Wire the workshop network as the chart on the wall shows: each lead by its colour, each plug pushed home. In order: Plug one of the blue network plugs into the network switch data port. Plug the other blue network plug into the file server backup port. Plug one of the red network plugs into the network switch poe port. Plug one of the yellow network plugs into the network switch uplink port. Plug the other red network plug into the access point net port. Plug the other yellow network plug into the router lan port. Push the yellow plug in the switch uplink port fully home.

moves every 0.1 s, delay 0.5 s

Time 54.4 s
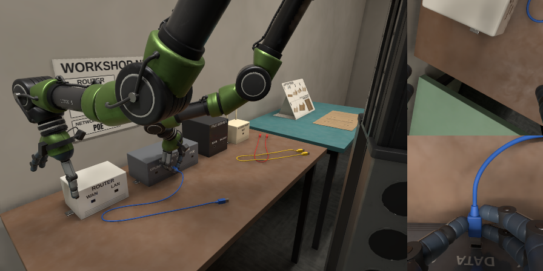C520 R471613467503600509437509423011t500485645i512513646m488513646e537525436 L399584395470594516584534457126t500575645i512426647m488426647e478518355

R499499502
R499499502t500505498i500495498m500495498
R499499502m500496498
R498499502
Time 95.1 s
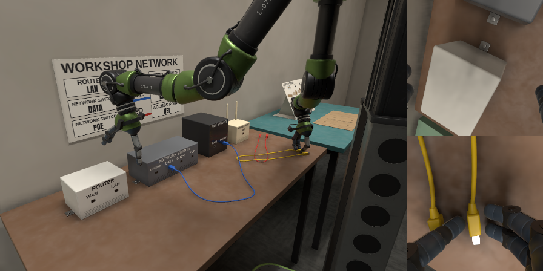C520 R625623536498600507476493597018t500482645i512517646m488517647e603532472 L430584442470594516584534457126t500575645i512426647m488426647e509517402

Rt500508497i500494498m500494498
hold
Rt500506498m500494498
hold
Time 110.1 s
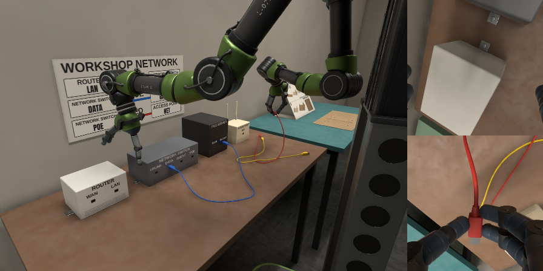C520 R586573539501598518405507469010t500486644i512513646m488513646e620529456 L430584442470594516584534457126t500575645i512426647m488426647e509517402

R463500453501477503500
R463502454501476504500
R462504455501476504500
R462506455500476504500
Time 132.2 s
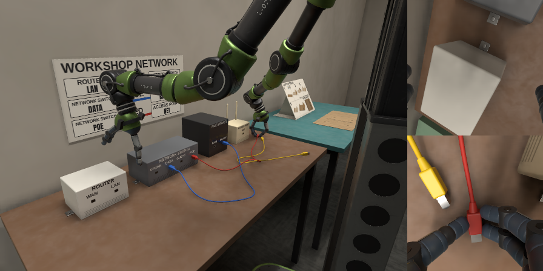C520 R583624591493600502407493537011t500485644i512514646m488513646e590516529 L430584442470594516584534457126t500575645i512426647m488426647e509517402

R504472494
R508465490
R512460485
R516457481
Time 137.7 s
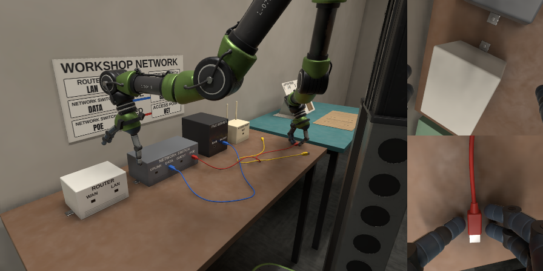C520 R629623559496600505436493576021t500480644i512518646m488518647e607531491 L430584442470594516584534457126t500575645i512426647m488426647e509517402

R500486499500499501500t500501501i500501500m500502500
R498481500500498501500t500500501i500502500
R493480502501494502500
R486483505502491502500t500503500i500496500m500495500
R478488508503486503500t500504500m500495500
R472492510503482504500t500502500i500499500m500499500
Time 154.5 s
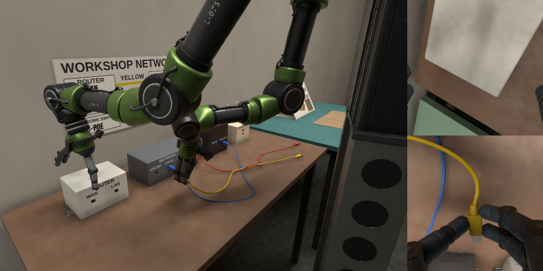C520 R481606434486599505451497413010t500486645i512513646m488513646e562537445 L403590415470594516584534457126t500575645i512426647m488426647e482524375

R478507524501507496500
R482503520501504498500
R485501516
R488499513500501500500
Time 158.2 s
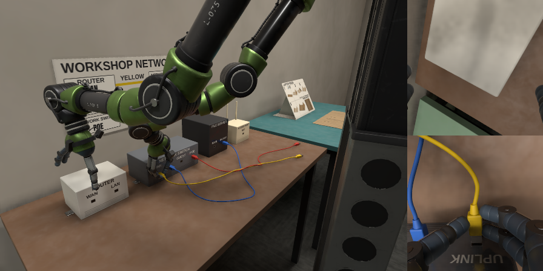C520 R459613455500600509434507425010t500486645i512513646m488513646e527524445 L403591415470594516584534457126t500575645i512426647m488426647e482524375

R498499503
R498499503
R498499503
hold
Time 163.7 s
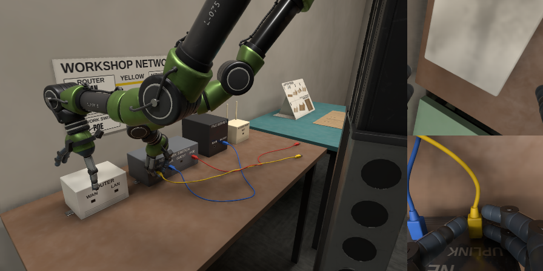C520 R457613457499600510434507425020t500481644i512518646m488518646e525522445 L403590415470594516584534457126t500575645i512426647m488426647e482524375

R503496499i500501500
R504491497
R506486496
R511482496500501502500
R518481499499502504500
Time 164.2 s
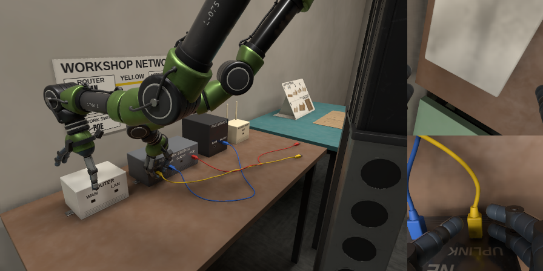C520 R457613457499600510434507425025t500478645i512520646m488521646e525522446 L403591415470594516584534457126t500575645i512426647m488426647e482524375

R530482506498503507500
R542484514497505511500
R553487522497508513500
R560490527497511514500
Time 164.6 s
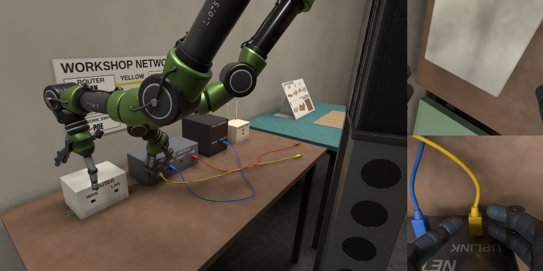C520 R458609456499599510434507425026t500478645i512521646m488521646e529525445 L403591415470594516584534457126t500575645i512426647m488426647e482524375

R564491530498514513500
R564492532498516511500
R563493535498517507500
R560496538499518504500
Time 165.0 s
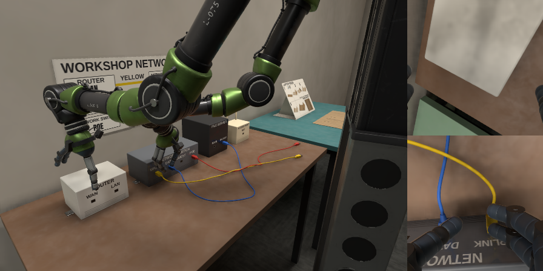C520 R469604459489599508430498429026t500478645i512521646m488521646e549534448 L403591415470594516584534457126t500575645i512426647m488426647e482524375

R559498540499519502500
R557499542500519500500
R557500542500520499500
R557500542500520498500
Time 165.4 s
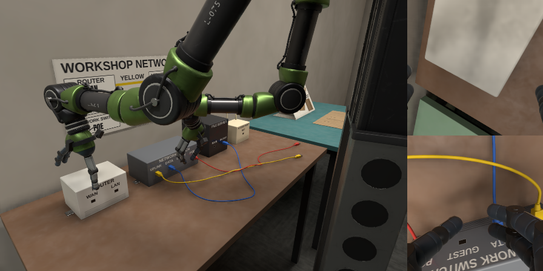C520 R489602469478597508420486441026t500478645i512521646m488521646e574539451 L403590415470594516584534457126t500575645i512426647m488426647e482524375

R557500542499520497500
R556499542499520496500
R556499542498520496500
R556500542498521495500
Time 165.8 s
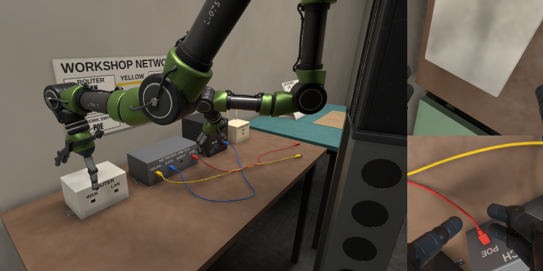C520 R510601484479597512409485462026t500478645i512521646m488521646e589538448 L403590416470594516584534457126t500575645i512426647m488426647e482524375

R557501543498521495500
R557502542497521495500
R557503542497521496500
R557503541496522496500
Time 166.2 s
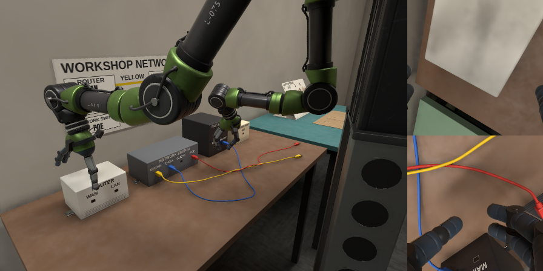C520 R527601496484598513403487481026t500478645i512521646m488521646e594537442 L403590415470594516584534457126t500575645i512426647m488426647e482524375

R558503539495522497500
R559504538495522497500
R560505537496521498500
R561505537497521499500
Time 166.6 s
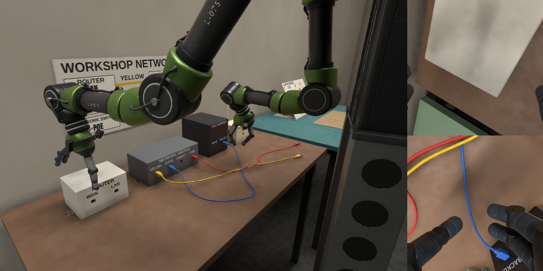C520 R547602511492599512401491507026t500478645i512521646m488521646e589537438 L403590416470594516584534457126t500575645i512426647m488426647e482524375

R561505537497520500500
R561505537498520500500
R560506538498519500500
R559506537499519500500
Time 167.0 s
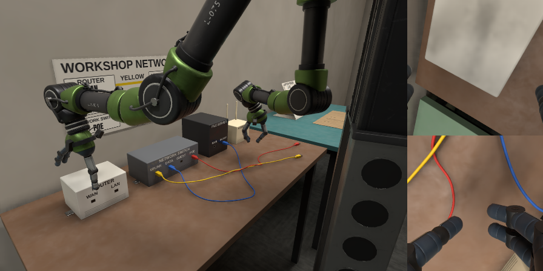C520 R566603522496600507405494531026t500478645i512521646m488521646e582538442 L403590416470594516584534457126t500575645i512426647m488426647e482524375

R559505537499518501500
R559505536500518501500
R556506534500516501500
R551507530500514500500
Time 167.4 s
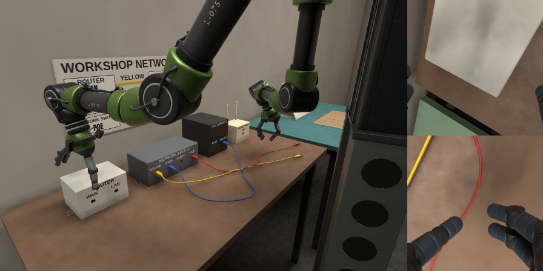C520 R586605534496600505415494552026t500478645i512521646m488521646e578539453 L403590416470594516584534457126t500575645i512426647m488426647e482524375

R544509525500511500500
R538509521500509500500
R534510518500507500500
R532510516500506500500
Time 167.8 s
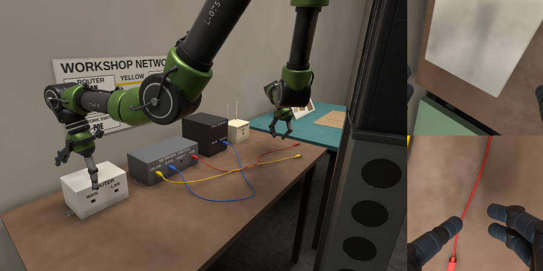C520 R602607544496600505425493566026t500478645i512521646m488521646e580537468 L403590416470594516584534457126t500575645i512426647m488426647e482524375

R531510515500506500500
R529508513500505500500
R524506511500504500500
R518505507500503500500
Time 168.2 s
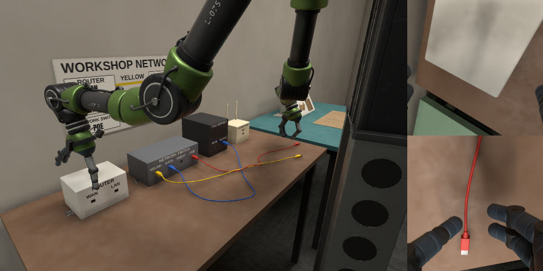C520 R616611552496600505433493574026t500478645i512521646m488521646e586534480 L403590416470594516584534457126t500575645i512426647m488426647e482524375

R512503504
hold
hold
hold
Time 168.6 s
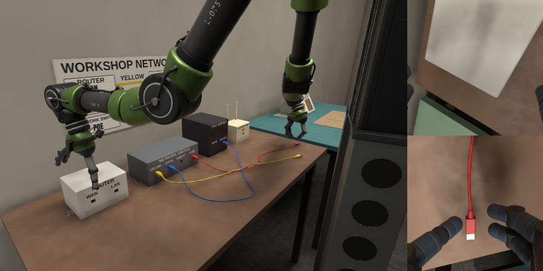C520 R626614557496600505438493578026t500478645i512521646m488521646e591530490 L403590416470594515584534457126t500575645i512426647m488426647e482524375

hold
hold
hold
R499499498
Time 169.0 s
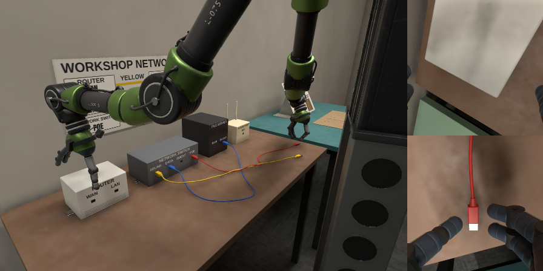C520 R628615558496600505439493579026t500478645i512521646m488521646e593528492 L403590416470594515584534457126t500575645i512426647m488426647e482524375

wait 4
R501502499500501499500t500501500i500499500m500499500
R501505499501502498500t500507498i500495499m500495499
R502511500501504497500t500502500i500499500m500498500
R502515500501504496500t500508497i500494498m500494498
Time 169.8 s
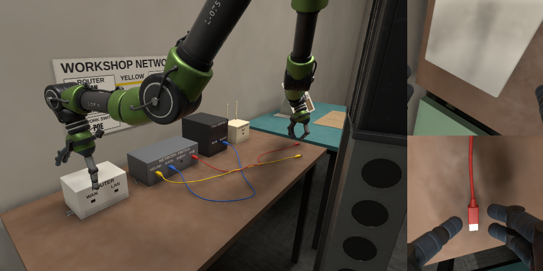C520 R628615558496600505439493579026t500478645i512521646m488521646e593528492 L403590416470594515584534457126t500575645i512426647m488426647e482524375

R502515500501504496500t500498501i500500501m500501501
R501513500i500501501
R501511499
R500509499m500501500
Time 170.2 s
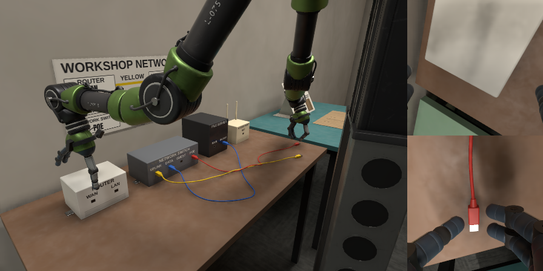C520 R628617558498600506441494580020t500482644i512519646m488518646e593528493 L403590416470594515584534457126t500575645i512426647m488426647e482524375

R501507499
hold
R501502498
hold
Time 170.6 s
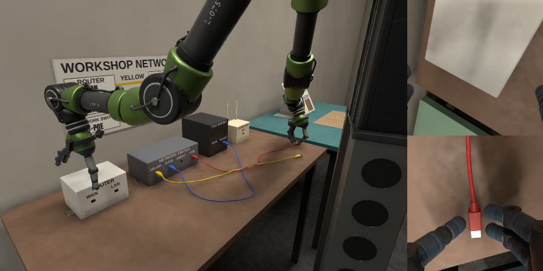C520 R629622558501600506443496582021t500481645i512518646m488519647e593526496 L403590416470594515584534457126t500575645i512426647m488426647e482524375

hold
hold
Rt500503501i500495500m500495500
hold
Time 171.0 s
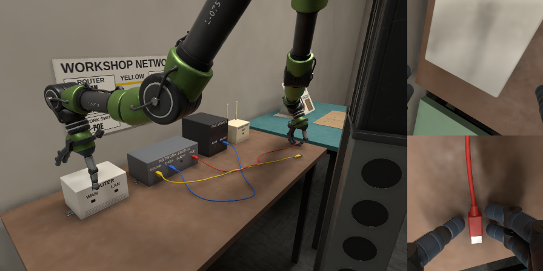C520 R629623558501600506443496582021t500481645i512519646m488519646e594525497 L403590416470594516584534457126t500575645i512426647m488426647e482524375

Rt500504500i500495500m500495500
Rt500501500i500499500m500499500
Rt500505498i500497499m500497499
Rt500507497i500495498m500495498
Rt500506498
hold
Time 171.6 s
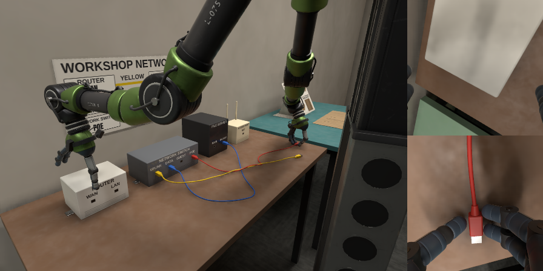C520 R629623558502600506443496582014t500483646i512514647m488514647e594525497 L403590416470594516584534457126t500575645i512426647m488426647e482524376

hold
R500500499
hold
hold
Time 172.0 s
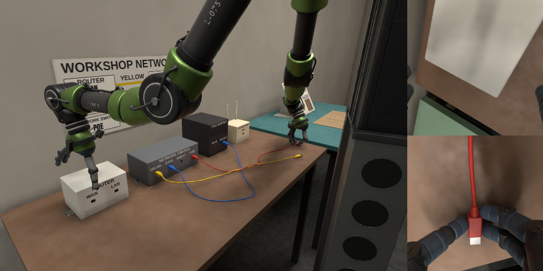C520 R629624558501600506443496582010t500486644i512513646m488513646e594525497 L403590416470594515584534457126t500575645i512426647m488426647e482524376

Rt500506498i500495498m500495498
R500499499t500507498i500494498m500494498
R500498499i500493498
R500497499t500506498i500495498m500495498
R500494499t500504499i500496499m500496499
R500491499
R498487499500498500500
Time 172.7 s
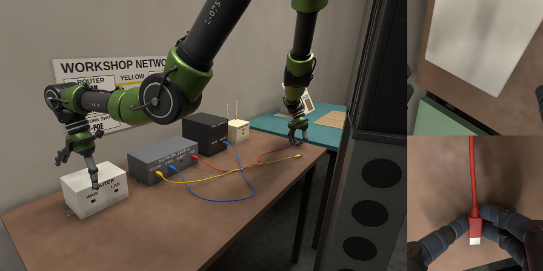C520 R629624558501600506443496582010t500486644i512513646m488513646e594525497 L403590416470594515584534457126t500575645i512426647m488426647e482524375

R497485500500495500500
R494484502500491500500
R491486503500487500500
R488488504500483500500
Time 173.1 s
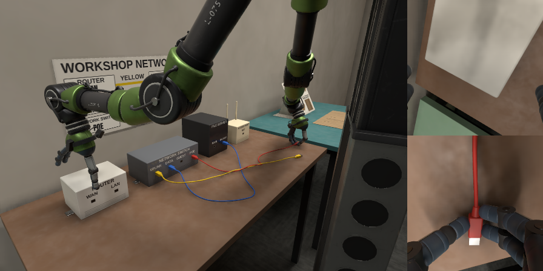C520 R629622558501600506443496582010t500486645i512513646m488513646e593526496 L403590416470594515584534457126t500575645i512426647m488426647e482524375

R487489505500480500500
R486490505500478500500
R485489505500478500500
R485490505501478500500
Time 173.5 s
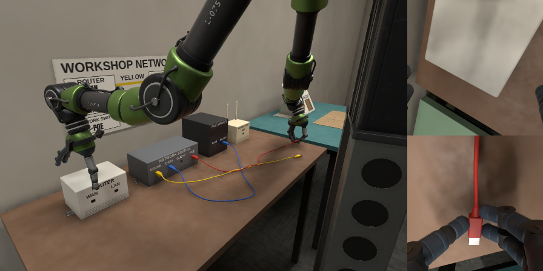C520 R627618559501600506436496577010t500486645i512513646m488513646e591528493 L403590416470594515584534457126t500575645i512426647m488426647e482524375

R485490505501478500500
R483492503501477500500
R482493501500477500500
R480495499500478500500
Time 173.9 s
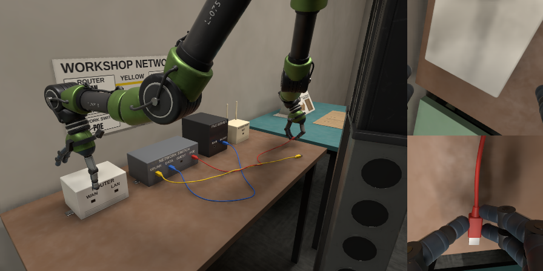C520 R623615561500600506422496563010t500486645i512513646m488513646e588530489 L403590416470594515584534457126t500575645i512426647m488426647e482524375

R479496497500478500500
R477497496501478500500
R476498495501478500500
R476498495501478500500
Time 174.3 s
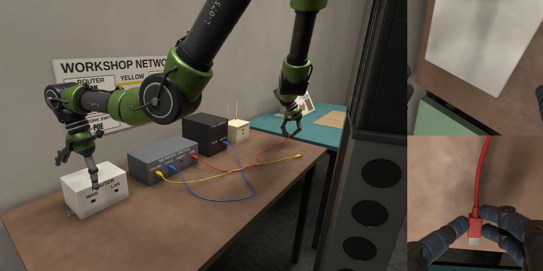C520 R618612563498600506409496541010t500486645i512513646m488513646e585533484 L403590416470594515584534457126t500575645i512426647m488426647e482524375

R475498495500478500500
R475498495500477500500
R475498495500477500500
R476498495500478500500
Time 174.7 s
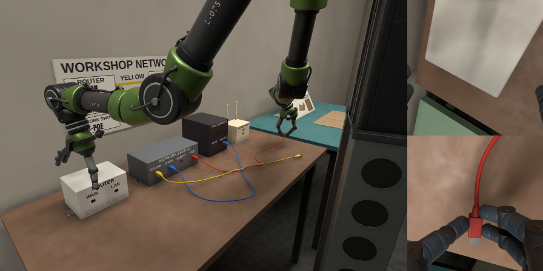C520 R610611562497600505402496517010t500486645i512513646m488513646e582535478 L403590416470594515584534457126t500575645i512426647m488426647e482524375

R476498495500478500500
R476499496501478500500
R476500496501478501500
R475501496500478501500
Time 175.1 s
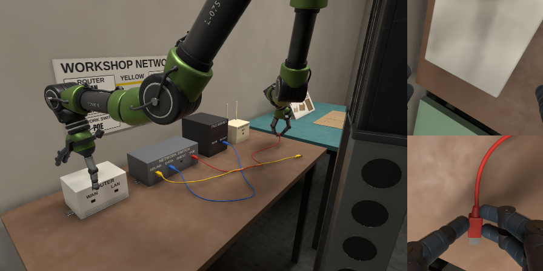C520 R601611561496600504401496489010t500486645i512513646m488513646e580537472 L403590416470594515584534457126t500575645i512426647m488426647e482524375

R473501496500478501500
R471501497500478500500
R470501497501477500500
R470501498501477500500
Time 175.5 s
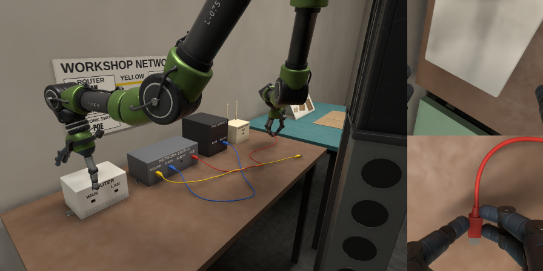C520 R593611560495600503406497465010t500486645i512513646m488513646e578538467 L403590416470594515584534457126t500575645i512426647m488426647e482524375

R471502497500478500500
R471502499500480501500
R473501502500483501500
R476500505500487501500
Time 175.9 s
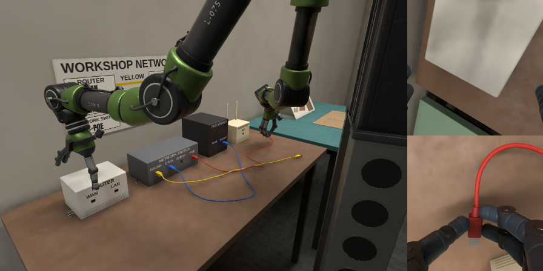C520 R585611559494600502416496445010t500486645i512513646m488513646e577538463 L403590416470594515584534457126t500575645i512426647m488426647e482524375

R479500508500491500500
R483500510
R486500510
R490500508
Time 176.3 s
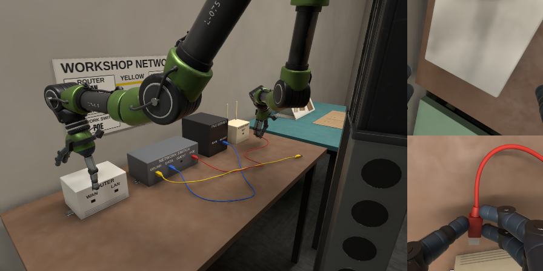C520 R575612559494600500432496427010t500486645i512513646m488513646e577538462 L403590416470594515584534457126t500575645i512426647m488426647e482524375

R494500506
R497500502
hold
hold
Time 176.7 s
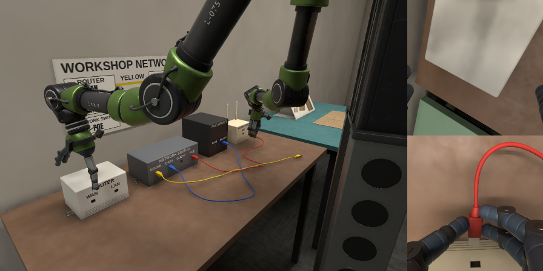C520 R568612562494600500440496420010t500486645i512513646m488513646e575538465 L403590416470594515584534457126t500575645i512426647m488426647e482524375

hold
R499499500501499501500
R497499501
R495499504501498501500
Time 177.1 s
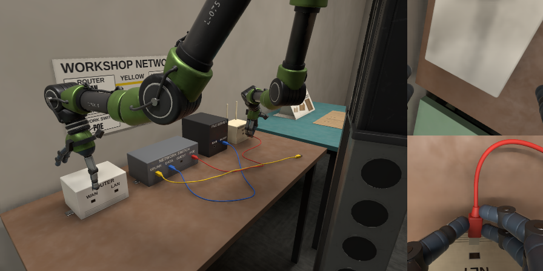C520 R566613564494600500440496420010t500486645i512513646m488513646e575538467 L403590416470594515584534457126t500575645i512426647m488426647e482524375

R494498506501497501500
R494498506501496501500
R495499505
R497499502500498501500
hold
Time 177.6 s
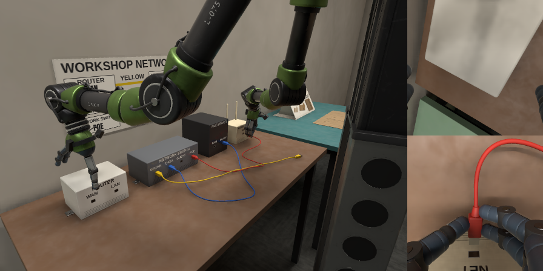C520 R565613564494600500440496420010t500486645i512513646m488513646e575537467 L403590416470594515584534457126t500575645i512426647m488426647e482524375

hold
hold
hold
R501500499
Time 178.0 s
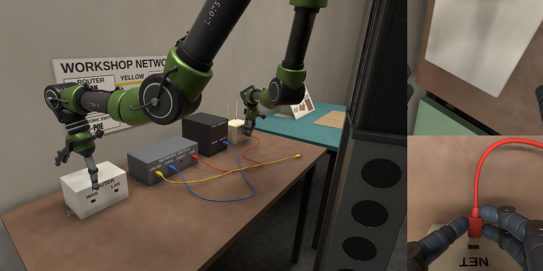C520 R563612567493600501444496418010t500486645i512513646m488513646e574537469 L403590416470594515584534457126t500575645i512426647m488426647e482524375

hold
R500500500
R499499501
R498499502
R498498502
R498498502
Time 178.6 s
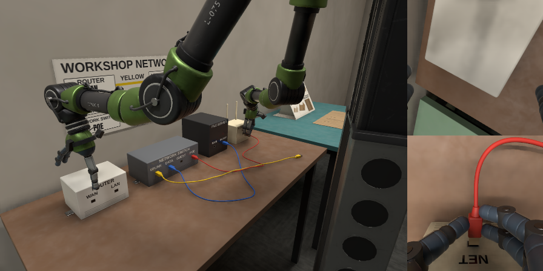C520 R563613567492600500444496417010t500486645i512513646m488513646e574537469 L403590416470594515584534457126t500575645i512426647m488426647e482524375

R498498502
R498499502
R498499502
Rt500505498i500495498m500495498
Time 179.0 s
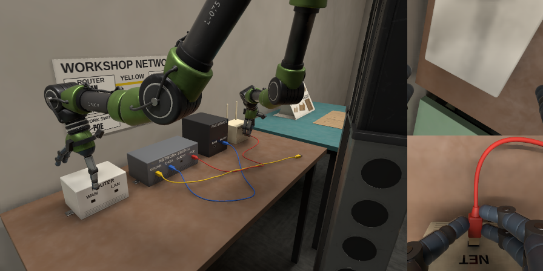C520 R563613567492600500444496417010t500486645i512513646m488513646e574537470 L403590416470594515584534457126t500575645i512426647m488426647e482524375

Rt500506498i500494498m500494498
Rt500507497i500494497
R499499500
hold
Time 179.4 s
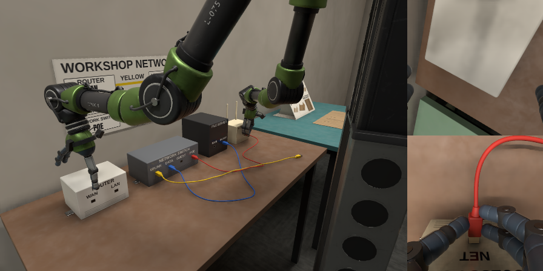C520 R562613568492600500444496417010t500486645i512513646m488513646e574537471 L403590416470594516584534457126t500575645i512426647m488426647e482524375

hold
Rt500513494i500488495m500488495
R499499500t500522489i500481492m500481491
R498499501t500524487i500479491m500479490
